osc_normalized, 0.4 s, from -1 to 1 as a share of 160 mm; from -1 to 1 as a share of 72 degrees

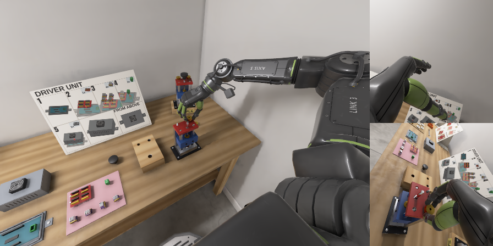R 464 -265 179, 3 10 -99, 30 95 11, 16, tips 15 31 124, 24 60 125, 5 63 125, -10 43 56, -22 42 50. L 397 192 608, 65 -64 -41, -76 -54 -37, 96, tips 15 12 123, 21 -106 124, 4 -106 125, -13 -107 122, -28 -104 102. Base. Head -29 45. Camera 92 -40 583, 62 -34 -71, -48 -88 0

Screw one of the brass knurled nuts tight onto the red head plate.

[-0.004, 0.002, 0.026, -0.004, -0.004, -0.016, 0.37, 0.000, -0.083, 0.013, -0.003, 0.077, 0.009, 0.000, 0.064, 0.008, 0.001, -0.008, 0.013, -0.002, -0.006, 0.007, 0.002, 0.006, -0.001, 0.000, 0.000, 0.000, -1.00, 0.000, 0.000, 0.000, 0.000, 0.000, 0.000, 0.000, 0.000, 0.000, 0.000, 0.000, 0.000, 0.000, 0.000, 0.000, 0.000, 0.000, 0.000, 0.000, 0.000]
